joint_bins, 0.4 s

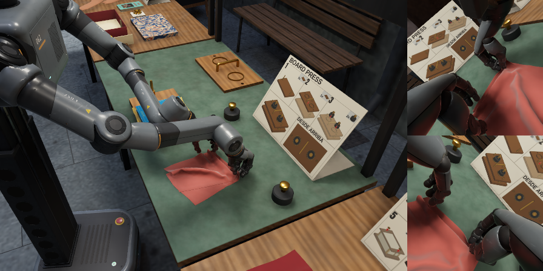R joints 50 23 -56 49 64 -46 -14, 682 -128 20, -12 -10 -99, 75 65 -16, 0, tips 16 44 121, 24 56 124, 6 56 124, -13 52 121. L joints 39 16 -69 77 3 -70 85, 585 -28 45, 3 1 -100, -99 -13 -3, 39, tips 17 -19 124, 26 -74 125, 6 -75 125, -15 -75 121. Torso joints 783. Base. Camera 510 -953 899, 5 76 -65, 100 -8 -1

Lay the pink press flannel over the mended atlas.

126 131 128 133 129 127 125 0 128 128 128 128 128 128 128 128 128 128 128 128 120 128 119 149 110 112 141 144 128 132 128 128 124 128 128 123 128 128 124 128 128 128 128 128
